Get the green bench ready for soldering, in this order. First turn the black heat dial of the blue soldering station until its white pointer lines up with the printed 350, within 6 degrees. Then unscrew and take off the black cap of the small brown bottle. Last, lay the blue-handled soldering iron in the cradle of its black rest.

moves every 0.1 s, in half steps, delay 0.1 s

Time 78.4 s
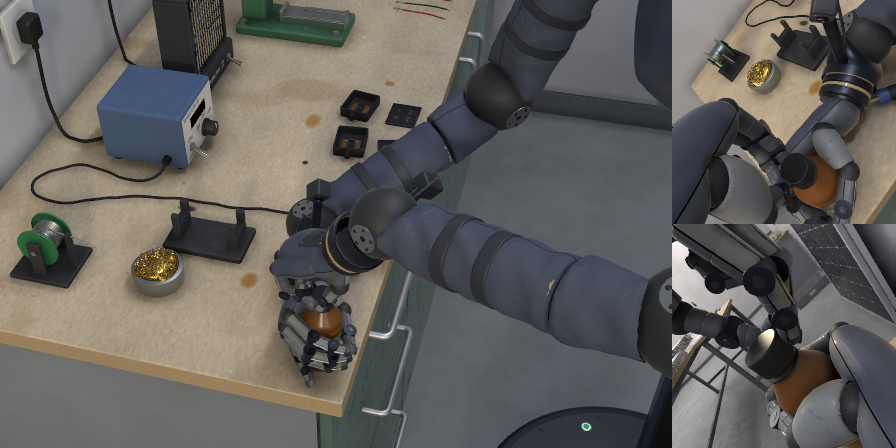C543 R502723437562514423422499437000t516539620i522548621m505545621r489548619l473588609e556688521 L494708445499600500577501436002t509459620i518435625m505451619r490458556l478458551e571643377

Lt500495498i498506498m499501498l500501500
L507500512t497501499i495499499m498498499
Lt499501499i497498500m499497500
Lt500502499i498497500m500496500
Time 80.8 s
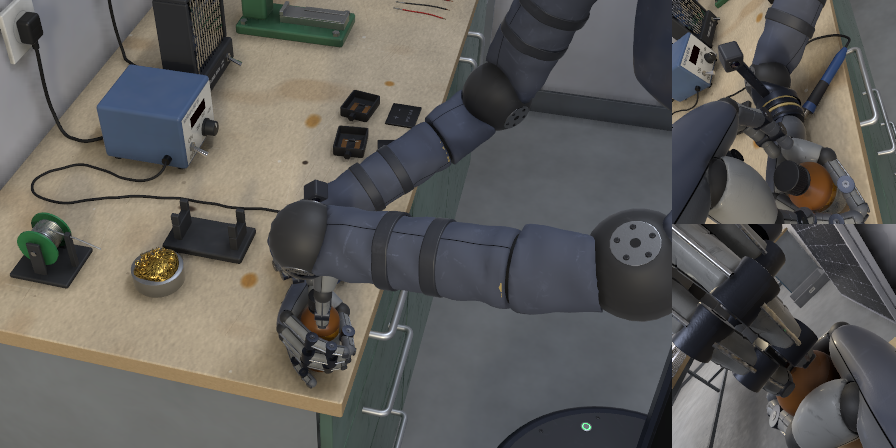C543 R502723437563514423423500437000t516539620i521549621m505545621r488546618l472585610e556688521 L495708446500600500508500400054t515488624i523419625m506419625r490460566l479461560e565643393

L499500503
Rt502527488i498486493l500499500 L496502505t500496500i500504500m500504500
Lt500488500i500512500m500512500
Li500512500m500512500
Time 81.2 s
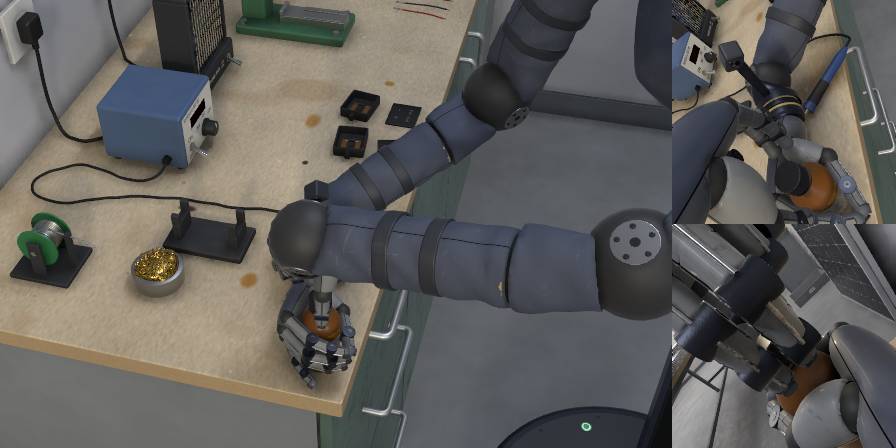C543 R502723437563514423423500437000t516539620i521549621m505545621r488546618l472585610e556688521 L495708447500600500508500400053t515487624i523419625m506420625r490460566l479461560e564643394

Lt500489500i500512500m500512500
L502500499t500490500i500512500m500512500
Lt500490500i500506500m500505500
Lt500503500i500501500m500506500
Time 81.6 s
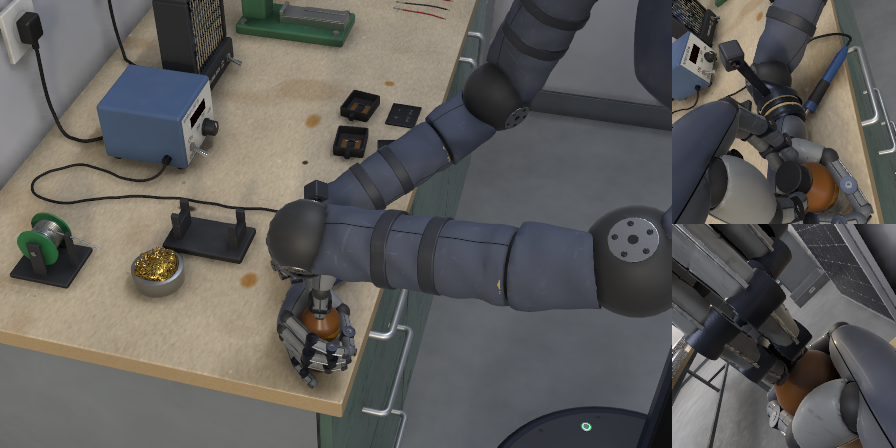C543 R502723437563514423423500437000t516539620i521549621m505545621r488546618l472584610e556688521 L495708447500600500508500400024t515474625i523435626m507436626r490460566l479461560e564643394

Lt502483494i499509496m499508496r500500499l500500499
Lt504465485i497518493m499516492r500500497l501500497
Lt505461483i497519493m499516491
Lt504467486i497517494m499514493r500500497l501499497
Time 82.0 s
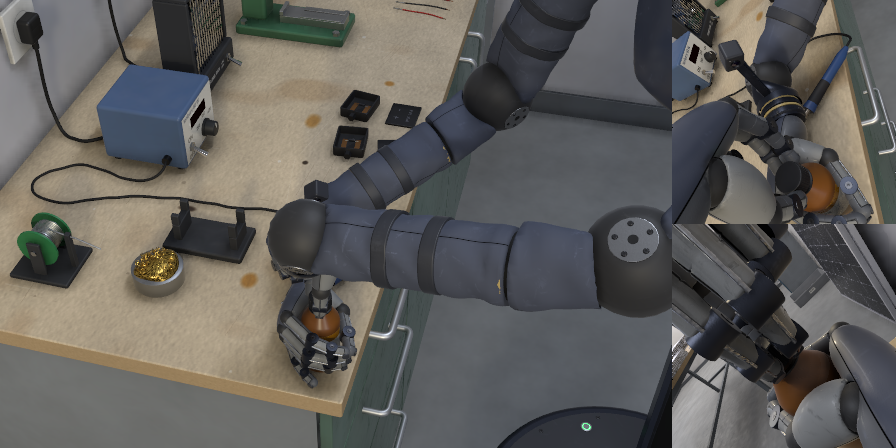C543 R502723437563514423423500437000t516539620i521549621m505545621r488546618l472584610e556688521 L495708447500600500508500400019t515472624i524437625m506439625r490460565l479461558e564643394

Lr500500497l501500497
Ll500500498
Lt506464483i497520492m500516491r500500497l500500498
Lt507460480i497522491m500518490l500500498
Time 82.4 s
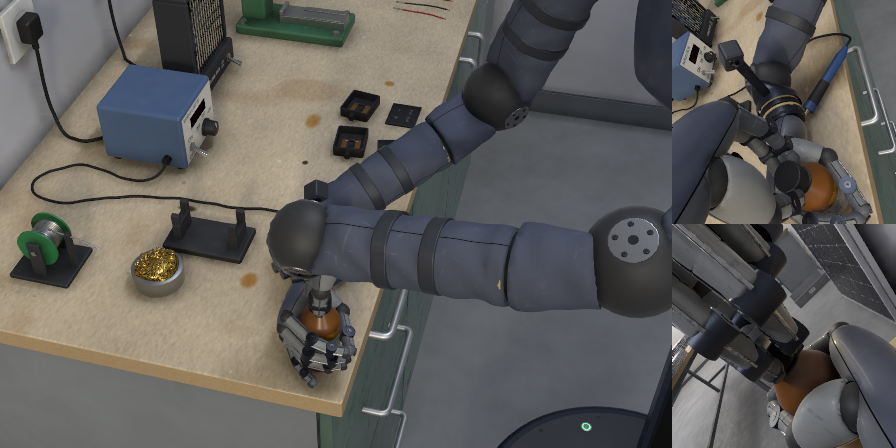C543 R502723437563514423423500437000t516539620i521549621m505545621r488546618l472584610e556688521 L495708447500600500508500400018t514471624i523437625m505439625r491460561l479461555e564643394

L500498500500498500500t507456477i497524490m500521489r500499497l500499498
L500498500500484500500l500499498
L500498500500470500500t507458478m500520489
L503500501500464500500t506460480i492521491m497519490r499499499l500499499
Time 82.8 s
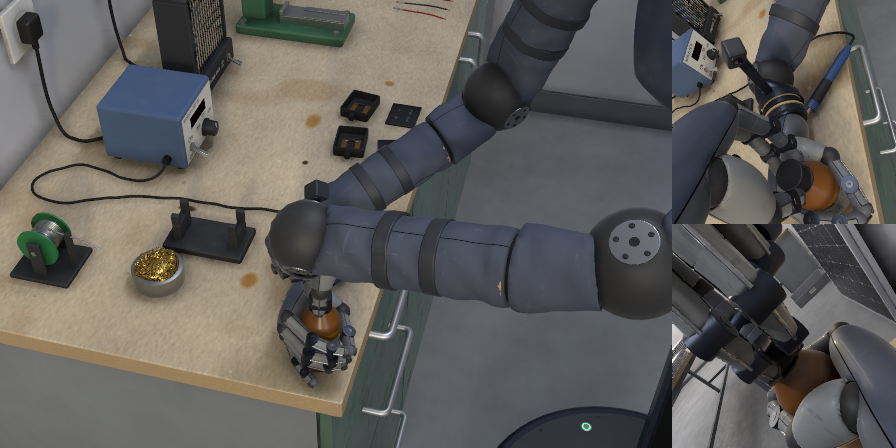C543 R502722437563514423423500437000t516539620i521549621m505545621r488546618l472584610e556688521 L494708447500600500512500401017t515471624i528439625m508439625r491459558l479460552e565643393

L504500502500462500500t506462482i491519492m496518491r499499499e516498460
R500500500500498500500 L501498502500462500500t508467485i492516493m498516492l500499499
Rt502526488r501497498l500499500 L501498502500464500500t510475491i495514495m503510495r500499499
L501498502500478500500t512472489i496516494m501512494
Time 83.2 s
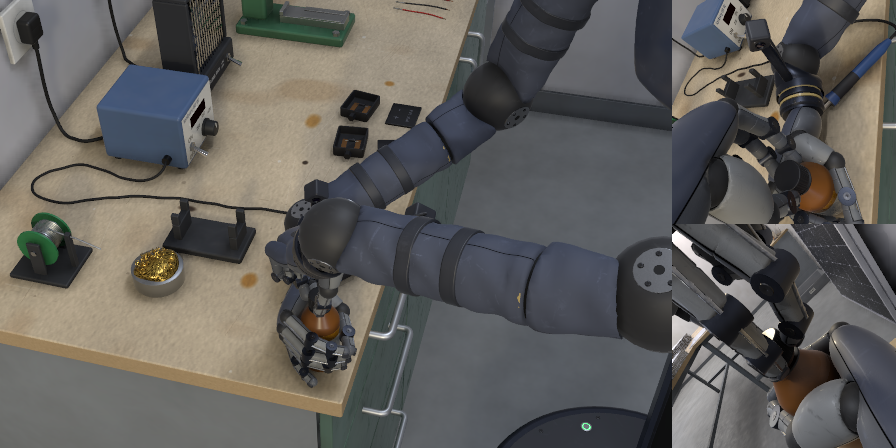C543 R502722437563514423423500437000t516539620i521549621m505545621r488546618l472584610e556687520 L495708447500600500538500408016t510470623i525438625m504440625r490458556l478459551e568644385

Lt513468487i496518493m500514493r500499499
Rr500499499l500499500 Lt514467485m500515492
Lt514466485i495519492m500516492
L500500500500498500500t515461481i495522490m500518490
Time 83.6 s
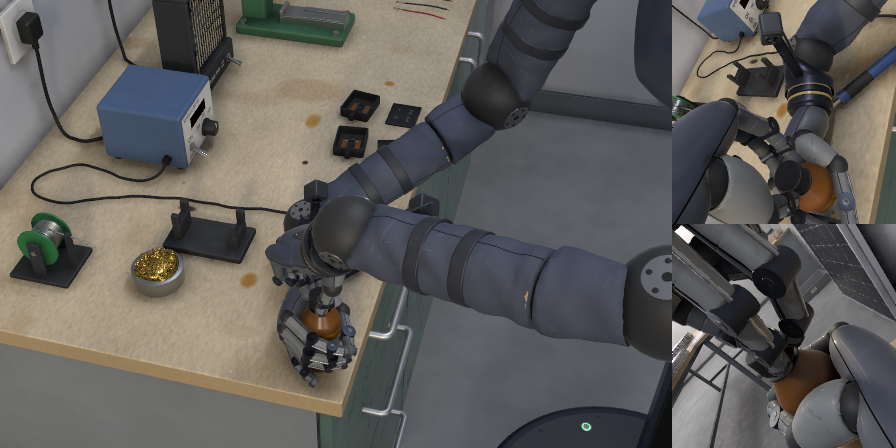C543 R502722437563514424423500436000t516539620i521549621m505545621r489546617l472583610e555687520 L495708447500600500547500412017t509470623i525438625m505439625r490457556l478458551e569643383

Lt516458478i495524489m499520489
L500498500500496500500t516457477
L501498502500484500500t516457476i494524488
L504498502500472500500i493524488m495521488
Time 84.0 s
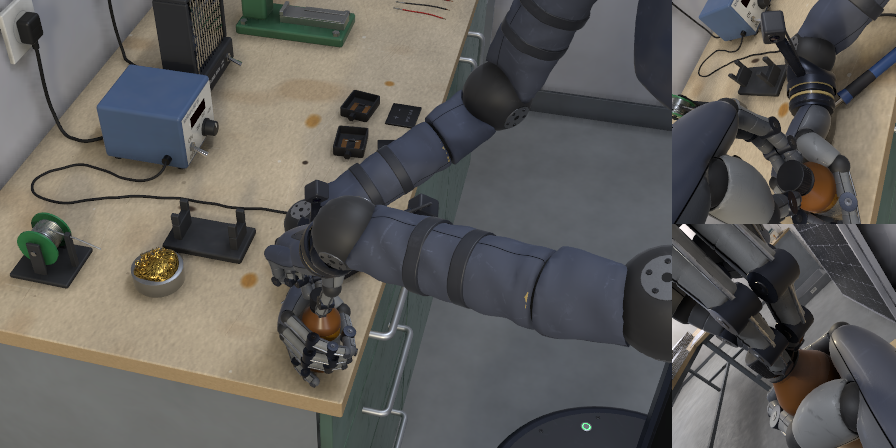C543 R502723437563514424423499436000t516539620i521549621m505545621r488546617l472582610e556687521 L494708447500600500548500412017t511470623i527439625m510439625r490457556l478458551e569643383

L504498502500466500500
L502498503500466500500t519457476m495522488
L501498502500476500500e499488491
Lt522456475i497524489
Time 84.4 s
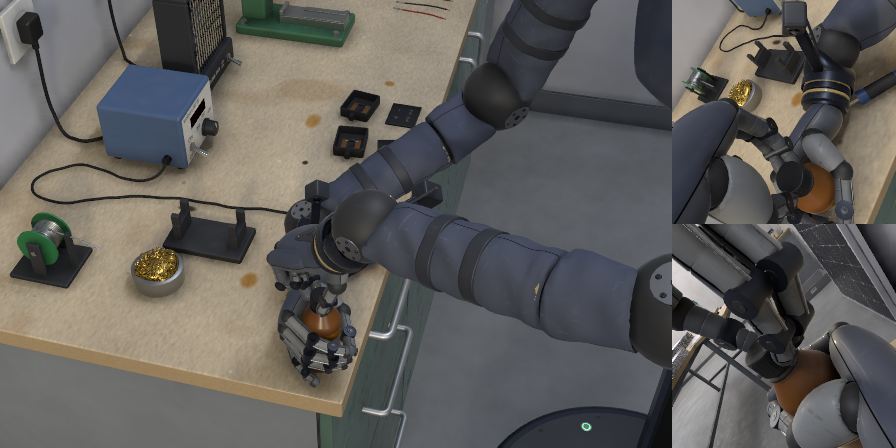C543 R502723437563514424423499436000t516539620i521549621m505545621r488547617l472582610e556687521 L495708447500600500565500424016t507470623i523439625m509439625r490457556l478458551e570642380

Ri498485492r500499500l500499500
hold
L501498502500496500500i500523490
L502498503500486500500
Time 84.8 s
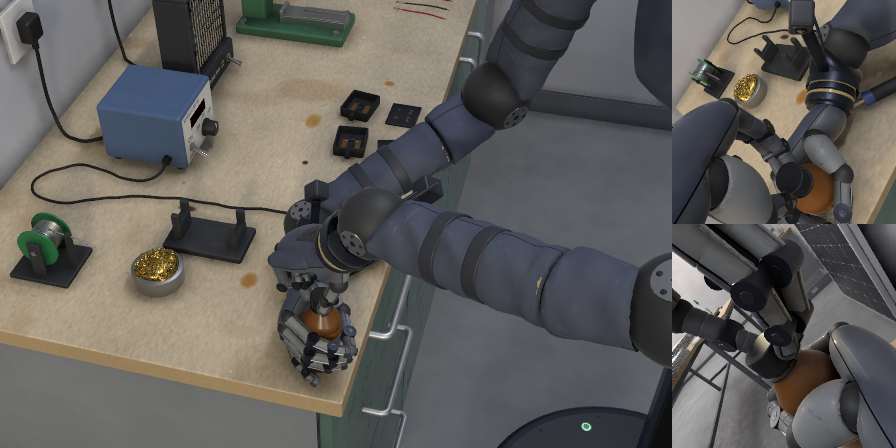C543 R502722437563514424423499436000t516539620i521549621m505545621r488547617l472581610e555687520 L495708447500600500568500427016t507470623i520439625m508440625r490457556l478458551e570641379

L504500507500476500500i497524489
L507500512501472497500t519459476i489528485m498514492
L508500514502474499500i490533483m499503499
L507498515502484499500t517464479i499529487m499503498
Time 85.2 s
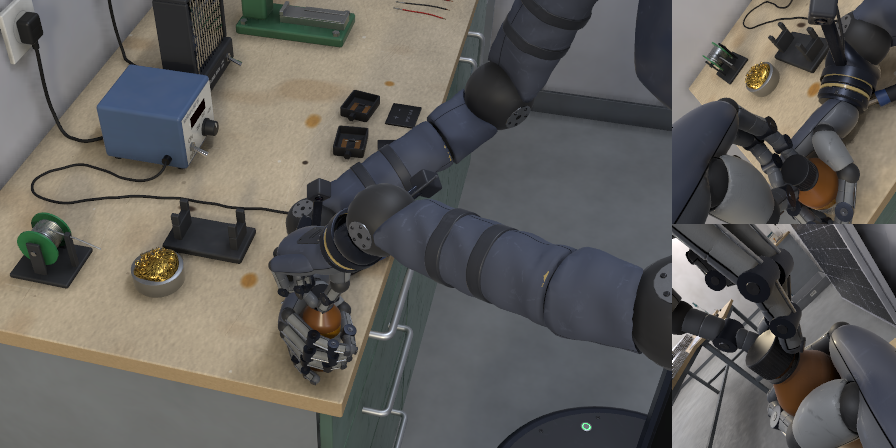C543 R502722438562514423422498437000t515539620i521548621m505545621r488548618l472581610e556687521 L494708446499600499578500437005t512464622i520436625m506454617r490457556l478458551e570641378

L508498516502494499500
Lt517462478i496533485m500508496
hold
L508500516502500499500i495535484
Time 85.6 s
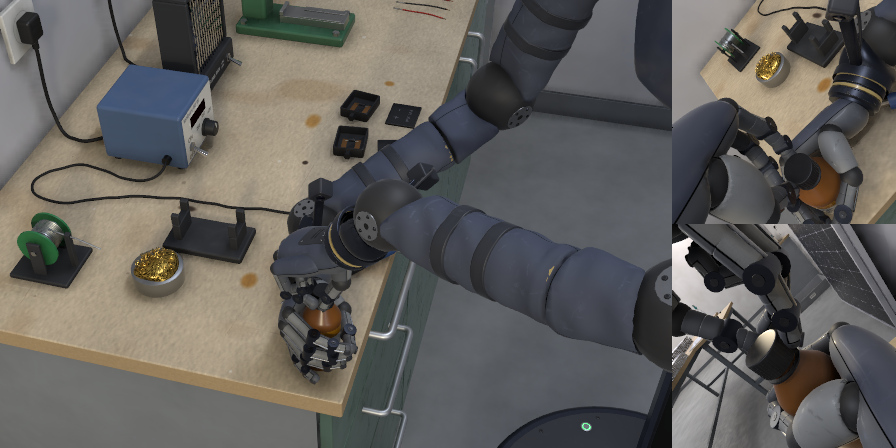C543 R502722438561514422422498438000t515539620i521548621m505545621r488548618l472581610e557688521 L494708446499600499583501444003t513463622i523436626m504455618r490457556l478458551e571642378

L509500518501492497500t516460477i494536483m500508496
L511500522501484497500
Rt505531483i498488494r500501501l500499500 L511500522502488499500t508458476i494531487m499509495
hold
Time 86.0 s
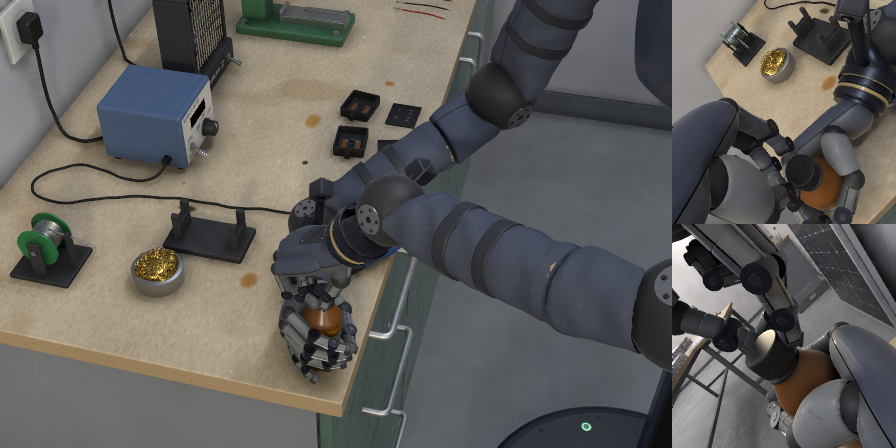C543 R502722438561514422422497438000t515539620i521548621m505545621r488548618l472581610e557688521 L494707446499600499586500449002t513464623i524438626m505456619r490457556l478458551e571642378

Lt510457475i493532486m499511494
R497500490
Lt508466484i493525491m499509495
Lt503488496i498509498m500503498
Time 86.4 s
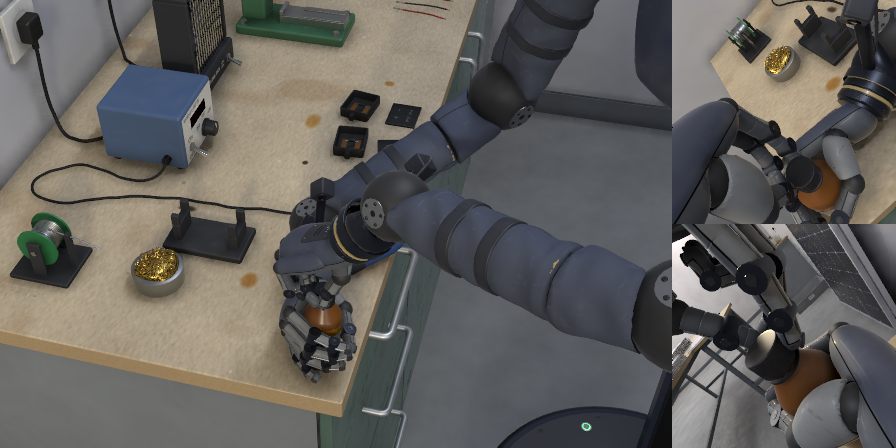C543 R502722438561514422421498438000t516540619i523548621m505545621r488552620l472580610e557688521 L494707447499600499587501451001t511463623i526438627m506455621r490457556l478458551e571643379

Lt502501500i503499500m500499500
Lt504503500i507498500m500497500
Lt503503500i502498499m500496500
Lt503503500i502497499m501494501
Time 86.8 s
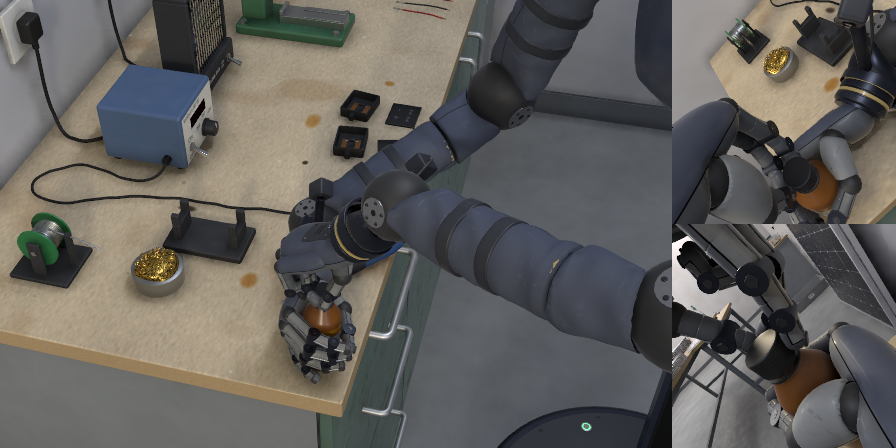C543 R502722438561514422421498438000t516541619i523549621m505545621r488552620l472580610e557688521 L494707447499600499587501451006t508466623i525435628m506455620r490457556l478458551e571643379

Lt505511501i500493498m501479504r500502504l500502504
Lt507521501i500485497m501469504r500501503l500501503
Lt504520501i498486498m501460504r500502506l501502505
Lt502511501i498491500m500459503r500501504
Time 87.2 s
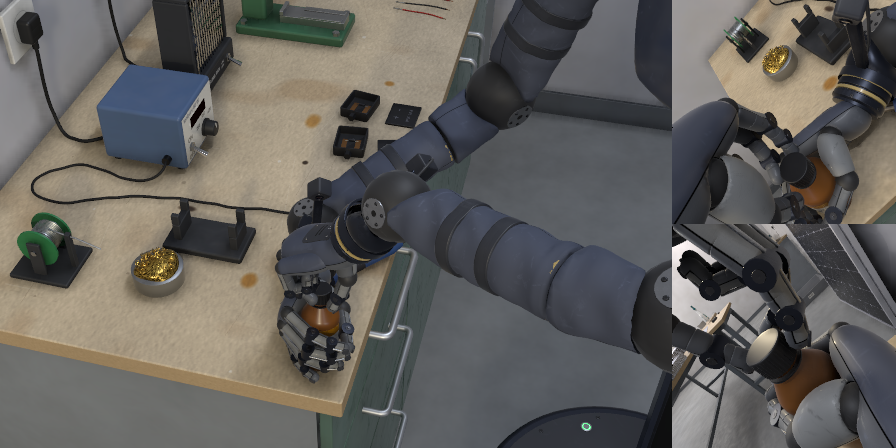C543 R502722438561513422421499438000t517541619i523549621m505545621r488552620l472580610e557688521 L495708447499600499587500451027t513477624i526426626m506444620r490459558l478460553e571643378

Lt500503500i499498500m500486501l500500502
Lm500504501r500500502l500500502
Li500501500m500511502r500500502
Lr500500502
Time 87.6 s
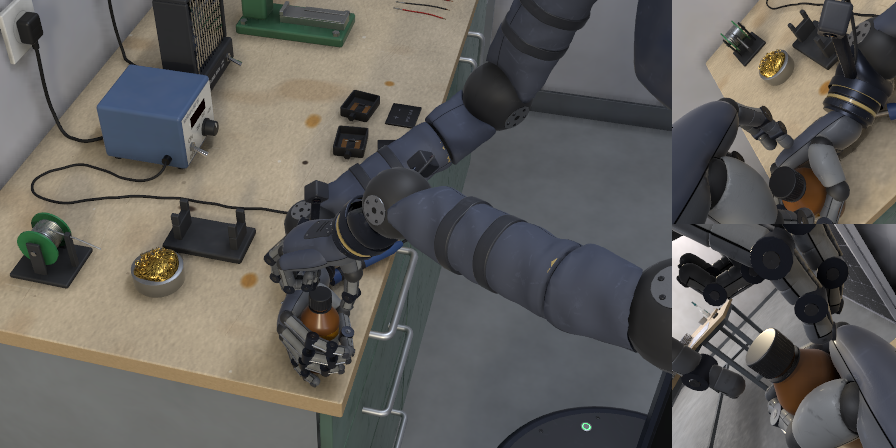C543 R502723437563514423423500437000t516541619i523549622m505545621r488551619l472580610e556687520 L495708449500600500587500450058t515488624i524418625m506411624r490460563l478460557e571643379

L500500500500504500500r500500502l500500502
L501502497499526498500r500500502
L501502495499552498500
L499500494500562500500
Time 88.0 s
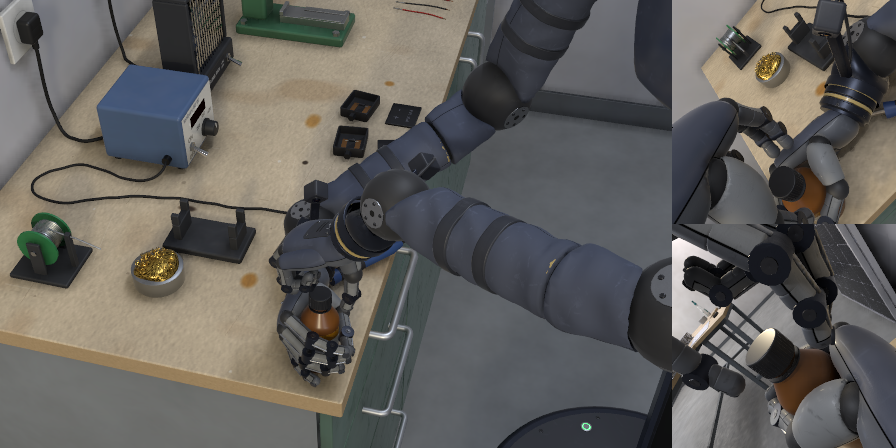C543 R502723437563514424423500436000t516541619i523549622m505545621r488551619l472580610e555687520 L495708448500600500583500444055t515488624i524418625m506418625r490460565l478461559e570642379

L499498494500564500500l501500500
L499498494500566500500
Ri497486493l500499500 L500498496500572500500
L500500496502578499500
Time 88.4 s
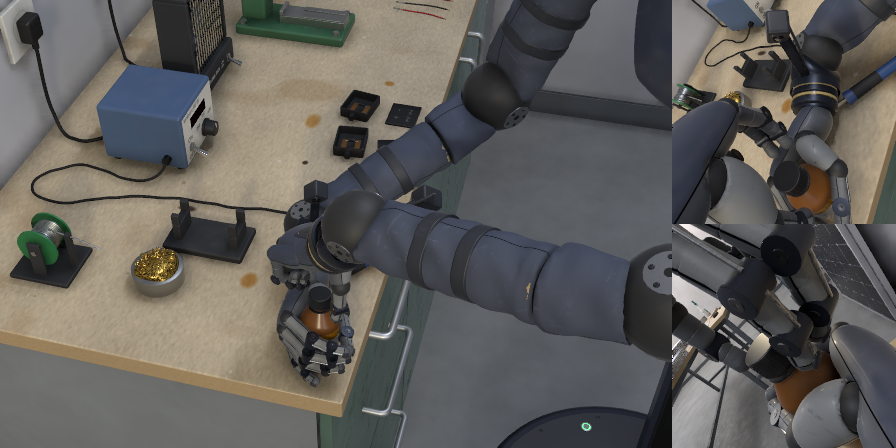C543 R502723437563514424423500436000t516541619i523549622m505545621r488551619l472580610e555687520 L495708447500600499549499413055t515488624i524418625m506419625r490460566l479461559e568642382

L501498497503564501500
Rt504528485i500483492r500499500 L500500500501534502500
hold
hold
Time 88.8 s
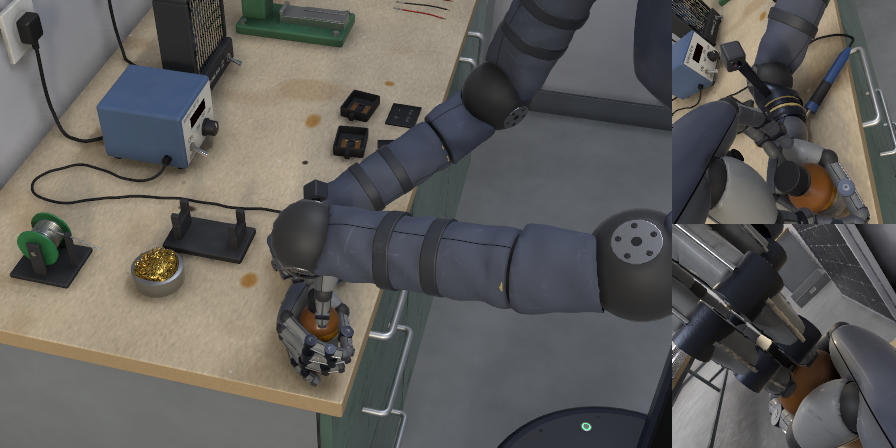C543 R502722437563514424423500436000t516541619i519550622m505545621r488551619l472580610e555687520 L495708447500600500508500400055t515488624i524418625m506419625r490460566l479461559e564642393

L502498499500500500500
hold
L498500504
L497502507t500496500i500504500m500504500
